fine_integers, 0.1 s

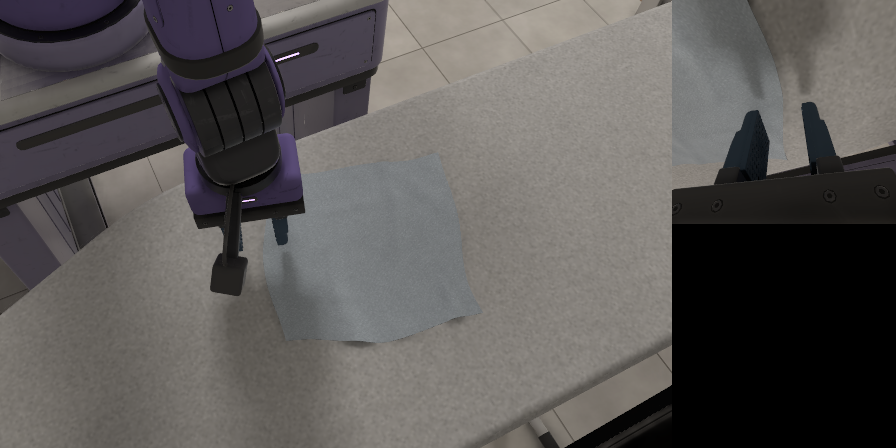R 566 11 924, 2 5 -100, -30 -95 -5, 32. Camera 885 -75 1468, -45 24 -86, 44 90 2
56578,1081,92374,-30552,4621,-180,3212

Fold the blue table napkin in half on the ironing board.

56436,1279,92000,-30549,4622,-185,3212
